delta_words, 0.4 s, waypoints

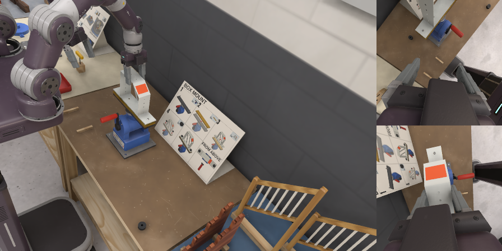R -91 746 1065, 13 97 -18, -78 -1 -63, 56. L -316 728 1128, 39 91 -17, -39 -1 -92, 94. Base. Camera 1113, 12 67 74, 98 -18 0

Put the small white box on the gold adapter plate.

R left 1 down 8 tipaway 0 close 10 L right 0 tipaway 0 B500501500
